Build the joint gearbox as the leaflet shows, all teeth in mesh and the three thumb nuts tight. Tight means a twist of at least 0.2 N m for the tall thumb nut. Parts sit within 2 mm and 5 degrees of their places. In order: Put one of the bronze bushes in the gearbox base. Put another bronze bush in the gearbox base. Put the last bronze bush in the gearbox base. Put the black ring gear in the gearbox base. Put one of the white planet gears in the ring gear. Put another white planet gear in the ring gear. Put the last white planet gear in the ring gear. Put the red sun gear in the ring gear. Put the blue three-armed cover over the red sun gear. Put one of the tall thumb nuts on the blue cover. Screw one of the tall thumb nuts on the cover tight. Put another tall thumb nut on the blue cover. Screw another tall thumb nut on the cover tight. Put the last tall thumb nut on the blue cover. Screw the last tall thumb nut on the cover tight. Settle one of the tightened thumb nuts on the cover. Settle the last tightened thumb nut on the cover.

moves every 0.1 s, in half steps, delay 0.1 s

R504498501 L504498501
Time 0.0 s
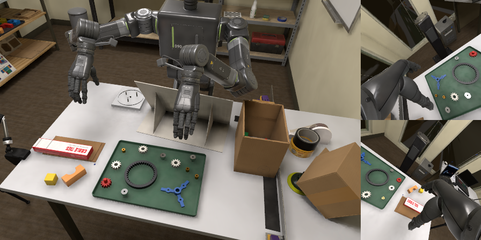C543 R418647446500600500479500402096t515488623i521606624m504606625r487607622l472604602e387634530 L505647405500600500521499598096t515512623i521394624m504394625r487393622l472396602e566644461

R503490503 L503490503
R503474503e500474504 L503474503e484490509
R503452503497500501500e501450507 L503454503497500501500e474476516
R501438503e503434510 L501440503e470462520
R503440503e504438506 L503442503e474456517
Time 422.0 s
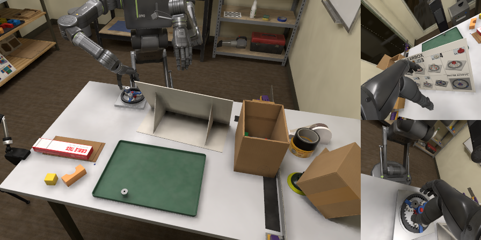C543 R435698534501600500552500586067t515507625i521591625m504589625r488589622l472593608e370633560 L502644502500600501483499599096t515512623i521394624m504394625r487393622l472396602e522649577

R501500503499458502500t500512500i500488500m500488500r500488500l500489500
R499500502500456500500t500509500i500488500m500488500r500488500l500489500
R501500503500456500500t500502500i500489500m500495500r500495500l500490500e538494487
R501500503500456500500t500502500i500495500m500495500r500496500l500495500
R501500503499456502500t500500499i500499500m500499500l500498500
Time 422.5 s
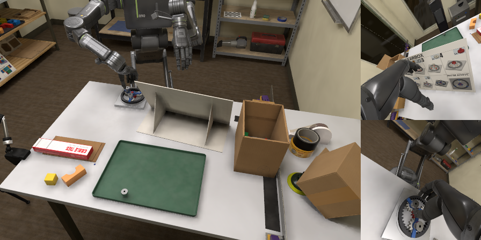C543 R434698534501600500518500598036t515521625i521572625m504573625r488573622l472574609e378633557 L502644502500600501483499599096t515512623i521394624m504394625r487393622l472396602e522649577

R501502503500456500500t501509498i500497499m500496499
R501502503500456500500t500502500i500498500m500498500
R502502501500458500500t500506499i500496499
R502500501499468502500t500497501i500501501
Rt500498501i500501501
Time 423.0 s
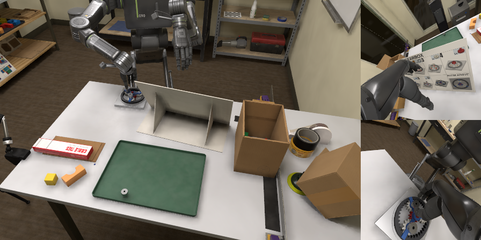C543 R435699534501600500483500599027t515527624i521568625m504570625r488571622l472573609e385633555 L502644502500600501483499599096t515512623i521394624m504394625r487393622l472396602e522649578

hold
hold
hold
R501506503
R501514503
R501522503
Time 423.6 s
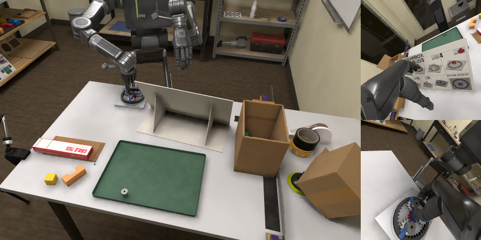C543 R435701534500600500479500598031t515524625i521570626m504570625r488571622l472573609e385633555 L502644502500600501483499599096t515512623i521394624m504394625r487393622l472396602e522649578

R501524503e507508499
R499520502e507504499
R500512500
R500504500
R501502503
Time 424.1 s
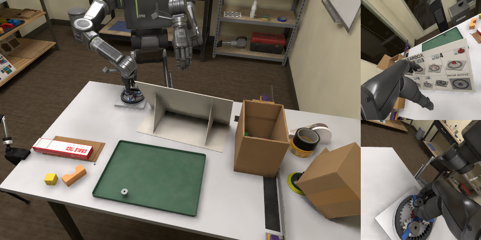C543 R435705534500600500479500598031t515524625i521570626m504570625r488571622l472573609e386635555 L502644502500600501483499599096t515512623i521394624m504394625r487393622l472396602e522649577

hold
hold
Rt500504500i500495500m500497500r500497500l500497500
Rt500506500i500493500m500495500r500495500l500495500
R499498502t500506500i500493500m500495500r500495500l500495500
Rt500505500i500493500m500495500r500495500l501495500
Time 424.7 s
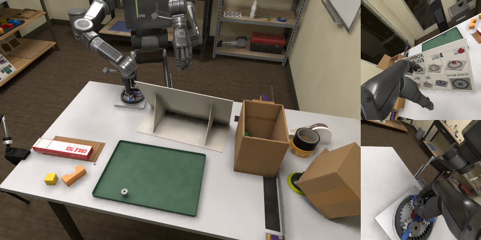C543 R435705534500600500479500598021t515529625i521565626m504565625r488566622l472568609e386635555 L502644502500600501483499599096t515512623i521394624m504394625r487393622l472396602e522649577

R499498502t500500499i500498499m500495500r500495500l501494500
Rm500495500r500495500l500494500
Rt500503499i500494498m500500499r500494500l500494500
Rt501516496i499488497m500498498r500494500l500494500
Rt502527491i499483495m500495497l500496500
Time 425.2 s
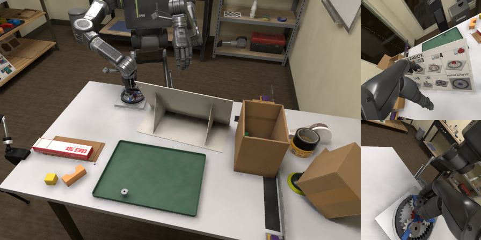C543 R434705534500600500479500598018t515530624i521563626m504562625r488557622l472559610e386635555 L502644502500600501483499599096t515512623i521394624m504394625r487393622l472396602e522649577

Rm500494498
Rt502524492i499483495
Rt503526490i499481493m501493497
Rt503529488i499479492m501492497
Rt502526490i499481493m501493497
Rt503529488i498480493m500492497
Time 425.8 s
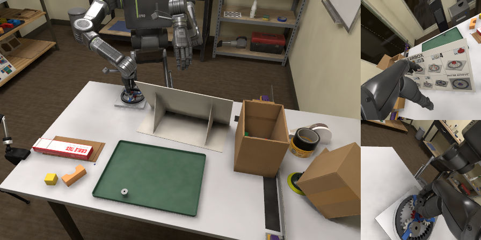C543 R434705534500600500479500598015t515532624i522563626m504561625r488555622l472557609e386635555 L502644502500600501483499599096t515512623i521394624m504394625r487393622l472396602e522649577

Rt503532485i498478491m500491496
hold
Rt503532486
hold
R500496504500504500500
R500498504501514498500
R500498504501526498500
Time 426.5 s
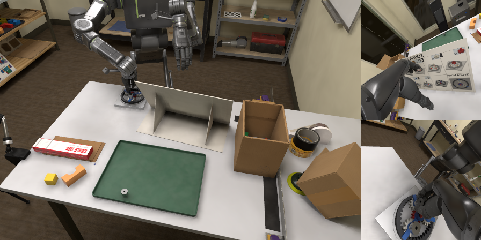C543 R434705534500600500481500598014t515532624i523562626m503561625r488555622l472557609e386635555 L502644502500600501483499599096t515512623i521394624m504394625r487393622l472396602e522649577

R500496504498532499500
R500496504498536499500
R500496504500536500500
R503496503500536500500t507532486
R503496503500528500500
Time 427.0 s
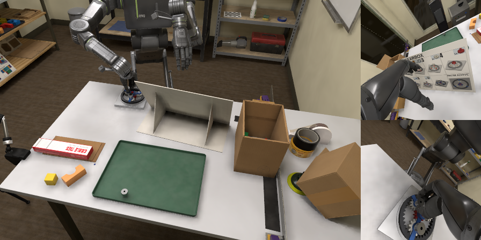C543 R434705534500600500508500600014t511532624i523561626m503562625r488555622l472557609e380636557 L502644502500600501483499599096t515512623i521394624m504394625r487393622l472396602e522649577

Rt510532486m501490496
hold
hold
R503496503500502500500t512532486
R503496503500506500500
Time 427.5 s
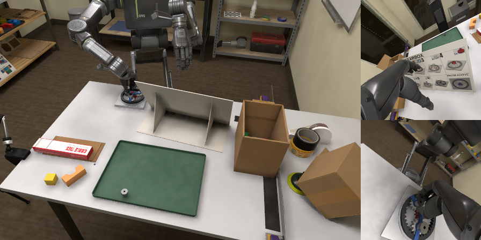C543 R434705534500600500517500599014t511533624i524561626m504562625r488555622l472557609e379637557 L502644502500600501483499599096t515512623i521394624m504394625r487393622l472396602e522649577

R503496503500510500500
R502498505500512500500
Rt513532486i496479492e493494501
R503496503499506497500
hold
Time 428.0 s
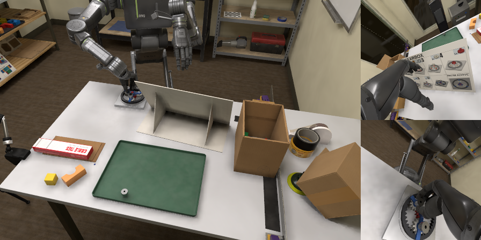C543 R434705534500600500523500597014t513532624i523562626m504562625r488555622l472557609e377637558 L502644502500600501483499599096t515512623i521394624m504394625r487393622l472396602e522649577

R501498503500502500500
hold
hold
hold
R501498503500510500500
R501498503500520500500
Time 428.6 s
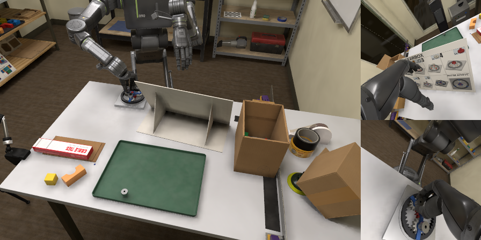C543 R434705534500600500524500597014t514532624i523562626m504561625r488555622l472557609e377637558 L502644502500600501483499599096t515512623i521394624m504394625r487393622l472396602e522649577

R501498503498526499500
R500498504498526499500t511531486i497478491
R501498503500518500500
R501498503
hold
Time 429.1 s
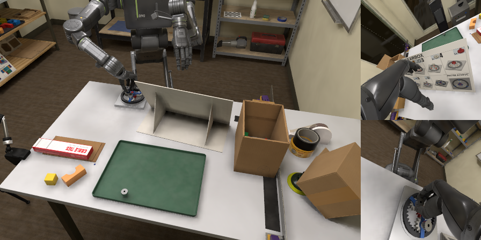C543 R434705534500600500540500592012t522534624i521561626m503561625r488555622l472557609e373638559 L502644502500600501483499599096t515512623i521394624m504394625r487393622l472396602e522649577

Rt495520491m501489495
Rt492510495i500486494m500495498r500498500l500498500
R502498501500500500500t492509496r500497500
Rt492510496m500495499l500498500
Rt492510495i500485494r500498500
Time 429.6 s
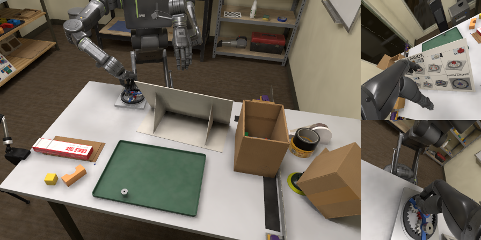C543 R434706536500600501540499592000t527553617i519553624m504555623r488553622l472555609e373638560 L502644502500600501483499599096t515512623i521394624m504394625r487393622l472396602e522649577

Rt492511494r500498500l500498500
Rt494511494i501485494m501495498
Rt494502499i503490496m501500499r499503500l500503500
Rt491484505i503504500m500509501r500508500l500511500
Rt489470508i503515501m500513502r500518500l500514500
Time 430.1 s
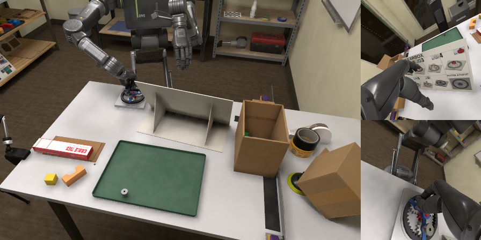C543 R434706536500600502540499592000t527555617i519553624m504555623r487553622l472556609e373638560 L502644502500600501483499599096t515512623i521394624m504394625r487393622l472396602e522649577

Rt488467508i501517501m500514502l500514500
Rt486463507l501509500
Rt485464505r500504500
Rt484470502i501501500
R503498499t494494500
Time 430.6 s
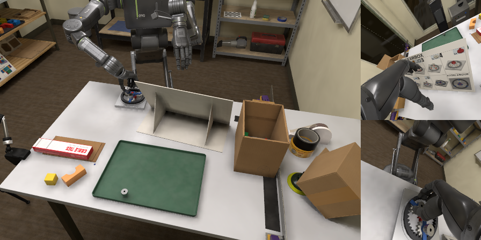C543 R434706535500600501540499592040t514515624i520570625m504570625r487570622l473572610e373638559 L502644501500600501483499599096t515512623i521394624m504394625r487393622l472396602e522649577

R500494500t502509500
R499492497496500499500t505513500
Rt504509500
R501496498
hold
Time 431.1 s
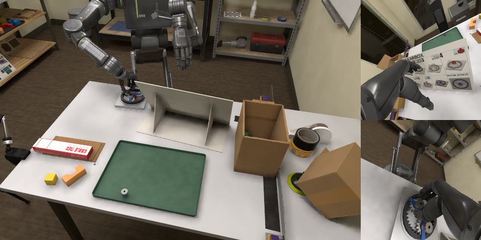C543 R434705534501600500540500592033t515522624i521570625m504570625r487571622l473572610e373638560 L502644502500600501483499599096t515512623i521394624m504394625r487393622l472396602e522649577

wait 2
Rt500501500r500499500
Rt500503500
Rt500501500
R502498501500486500500t500503500i500499500m500499500
R503498499499472502500t500499500i500500501
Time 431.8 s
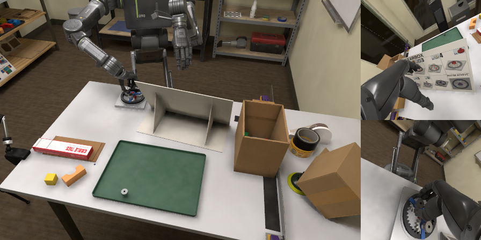C543 R434705534501600500538500592030t515525624i521570625m504570625r488570622l473572610e373638559 L502644502500600501483499599096t515512623i521394624m504394625r487393622l472396602e522649577

R503498497499460502500t500499500
R503498497499458502500
R501498498500458500500m500501500
R502498501500458500500
R502498501500458500500e537492489
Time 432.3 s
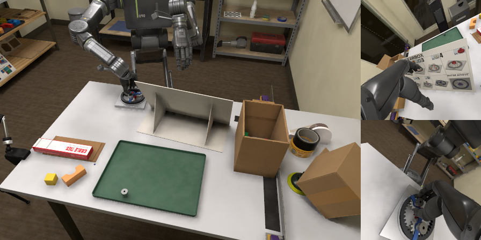C543 R434705533501600500506500600031t515524624i521570626m504570625r487570622l473572610e381637557 L502644502500600501483499599096t515512623i521394624m504394625r487393622l472396602e522649577

R502498501499460502500
R502498501499472502500
hold
hold
hold
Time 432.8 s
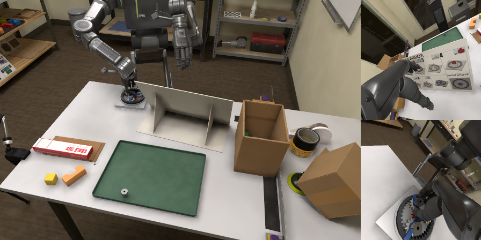C543 R435705533500600500486500599031t515524624i521570626m504570625r487570622l473572610e386636556 L502644502500600501483499599096t515512623i521394624m504394625r487393622l472396602e522649577

R499496502t500505500i500493499m500496500r500495500l500496500
hold
Ri500494499m500496500r500495500l500496500
Rt500504500i499500500m500495500r500495500l500495500
Rt500504500r500495500l500495500
Rt500504500m500495500r500495500l500494500
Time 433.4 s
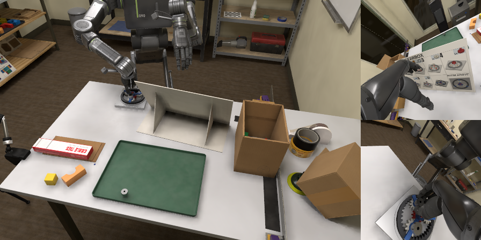C543 R435705533500600500486500599020t515530624i521566625m504564625r487562622l473565610e386636556 L502644502500600501483499599096t515512623i521394624m504394625r487393622l472396602e522649577

R501498503t500504499i500497499m500499499
Rt502516495i500490497m500496498r500499500
Rt503528489i500484495m500493497
Rt503529488i500483495m500492497
Rt502520492i499488496m500494498
Rt502523490i499486495
Rt502526489i499484494m501493497
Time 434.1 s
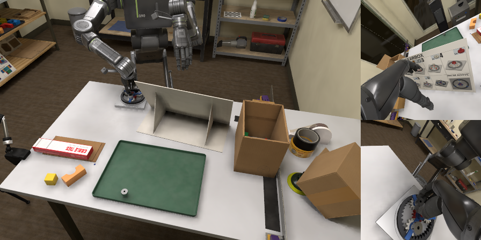C543 R435705533500600500486500599015t516533623i521564625m504562625r487559622l473561610e386636556 L502644502500600501483499599096t515512623i521394624m504394625r487393622l472396602e522649577

Rt502529487i499482494m501492497
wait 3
R500498504500504500500
R500498504500512500500
R500498504500524500500
R500498504500534500500
R500498504500538500500
R500498504500536500500
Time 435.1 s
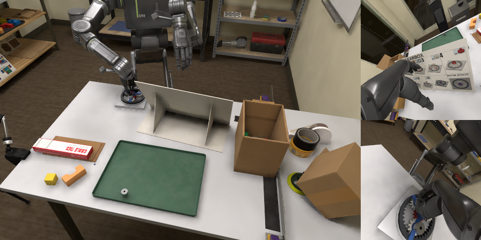C543 R434705533500600500503500600015t513533623i521563625m504563625r487559622l473561610e382637557 L502644502500600501483499599096t515512623i521394624m504394625r487393622l472396602e522649577

R502496505500534500500
R502496505500528500500e479498504
Rt509529488i499485494m500490496e488496502
hold
R505496504498502499500
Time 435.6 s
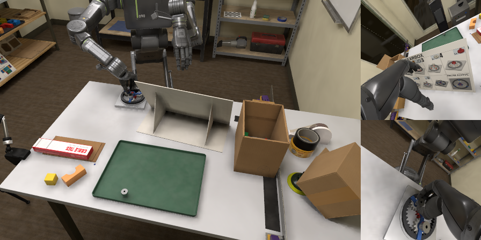C543 R434705533500600500523500597015t510533623i522562625m504563625r487559622l473561610e378637558 L502644502500600501483499599096t515512623i521394624m504394625r487393622l472396602e522650577

Rt511529487
hold
hold
R503498503500506500500
R503498503500512500500t511529487
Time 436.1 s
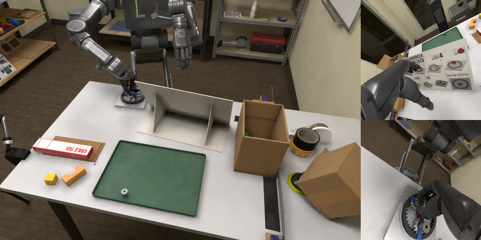C543 R434705533500600500524500597015t511533623i522562625m503563625r487559622l473561610e377637558 L502644502500600501483499599096t515512623i521394624m504394625r487393622l472396602e522650577

R503496503500516500500
R503496503500516500500
R503498503500512500500
hold
Rt511529487i497484494m501490495
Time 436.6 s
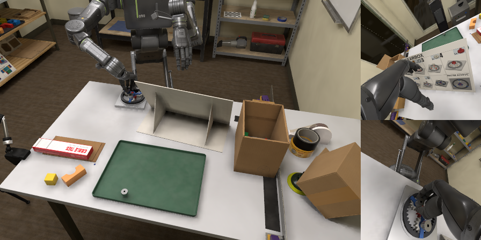C543 R434705533500600500533500594015t512533623i522562625m503563625r487559622l473561610e375638558 L502644502500600501483499599096t515512623i521394624m504394625r487393622l472396602e522650577

hold
hold
R503496503500504500500
R503496503500508500500
R503496503500510500500
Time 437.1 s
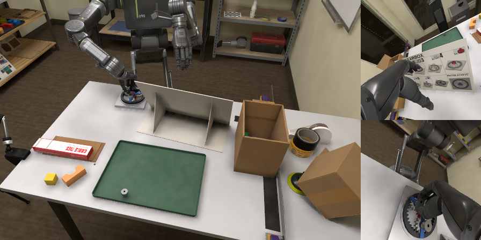C543 R434705533500600500534500594015t515532623i520563625m504563624r487559622l473561610e375638559 L502644502500600501483499599096t515512623i521394624m504394625r487393622l472396602e522650577

R504496501498512499500
R504496501498510499500
hold
hold
hold
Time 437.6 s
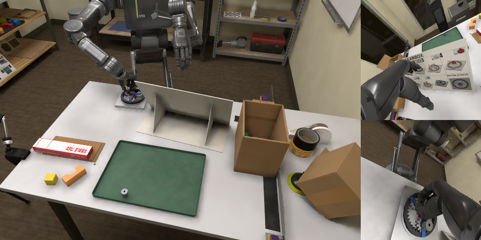C543 R434705533500600500540500592015t516532624i520563625m504563624r487559622l473561610e374638559 L502644502500600501483499599096t515512623i521394624m504394625r487393622l472396602e522650577

R504496501500508500500
R504496501501516498500
R504496501501516498500
hold
hold
R506496500t498525489m501490496
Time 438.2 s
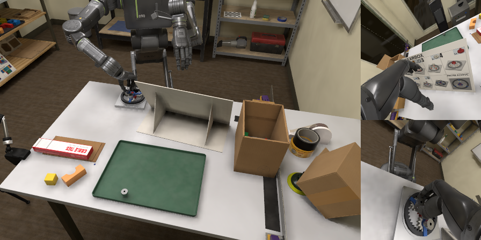C543 R434705533500600500547499589012t523536623i520562625m504563624r487559622l473561610e372638560 L502644502500600501483499599096t515512623i521394624m504394625r487393622l472396602e522650577

Rt493520492i500483494m501487495
Rt493510496i501488496m500493499r500497500l500497500
R502498501500500500500t493511495
Rt493512494i500487495m501492497r500496500l500497500
Rt493513494i499486495r500497500l500497500
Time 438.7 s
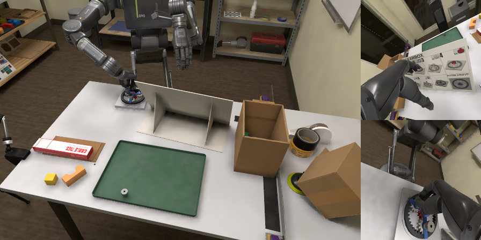C543 R434705534500600501547499588000t527552617i521556624m503558624r487557622l472558610e372639560 L502644502500600501483499599096t515512623i521394624m504394625r487393622l472396602e522649577

Rm501492497
Rt494513493r500498500
Rt493508496i500491496m500495498r500501500l500502500
Rt492491503i501502500m500503500r500509500l499509500
Rt490475506i501512501m500509500r500513500l500513500
Rt489472506i501514501m500510500r500509499l499512500
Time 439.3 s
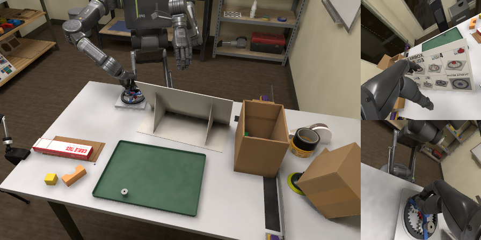C543 R434705534500600501546499589000t526550618i521559624m504561624r487562622l472564610e372639560 L502644502500600501483499599096t515512623i521394624m504394625r487393622l472396602e522649577

Rt488469507m500510501r500509500l501508499
Rt487472505l501505499
Rt488481501
Rt497498500l500501500
Rt502506499
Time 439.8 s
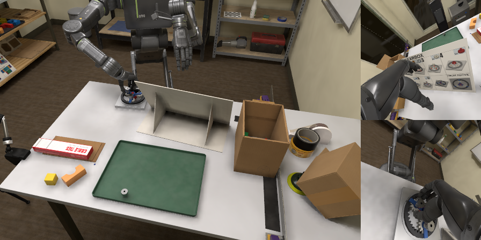C543 R434706533500600501547499588040t511515625i521570625m504571625r487571622l473573609e372639560 L502644501500600501483499599096t515512623i521394624m504394625r487393622l472396602e522649577

hold
R502496501t502505500
R503496497497500501500t501502500
hold
hold
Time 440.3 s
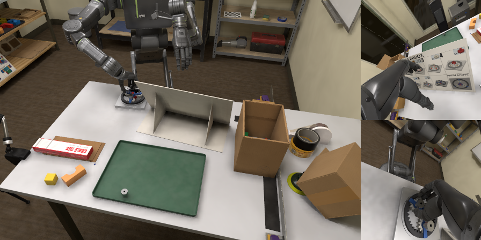C543 R434705533500600500547500588032t515523624i521570625m504571625r487571622l472573609e372638560 L502644502500600501483499599096t515512623i521394624m504394625r487393622l472396602e522650577

hold
Rt500501500l500499500
Rt501505500i500498500m500498500
R502498501500496500500t500501500i500501500m500499500
R501498498500486500500t500499500i500500501
R501496496500474500500
R502496494500466500500
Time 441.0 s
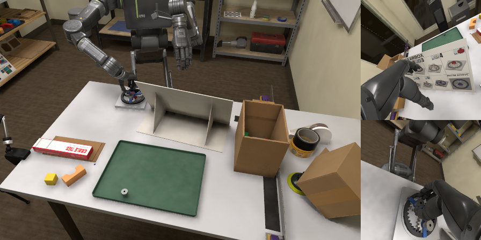C543 R434705533500600500542500591030t515525624i521570626m504570625r487571622l472572609e374638559 L502644502500600501483499599096t515512623i521394624m504394625r487393622l472396602e522650577

R504498495500462500500i500500499
R503498499500462500500
R502498501500464500500
R499496502500466500500
R501498503500464500500e527492492
